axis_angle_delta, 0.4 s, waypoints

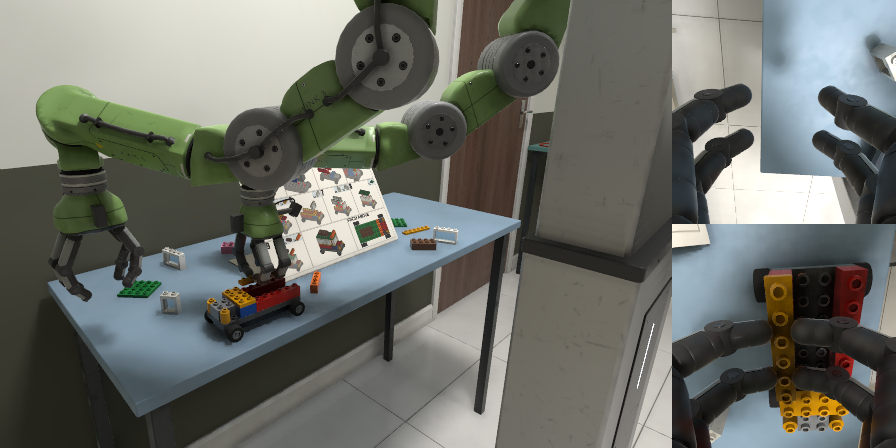R 394 175 63, 0 0 -100, -100 7 0, 10, tips 18 -14 130, 18 12 130, -18 13 130, -18 -13 130. L 468 425 112, 0 0 -100, 5 -100 0, 45, tips 19 31 147, 18 -30 147, -18 -31 147, -18 30 147. Base. Camera -237 587 413, 69 -66 -31, -69 -72 0

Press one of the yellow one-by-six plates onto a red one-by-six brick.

right position: 0.0 0.1 -0.5; rotation: -0.81 -0.58 -0.02 0.7; gripper: 0.9; thumb: 0.0 0.0 0.1; index: 0.0 -0.1 0.0; middle: 0.0 -0.3 -0.2; ring: 0.0 0.4 -0.2
left position: 0.0 0.0 0.0; gripper: 4.6; thumb: 0.0 0.1 0.0; index: 0.0 0.0 0.0; middle: 0.0 -0.1 0.0
base: 0.0 0.0 0.0
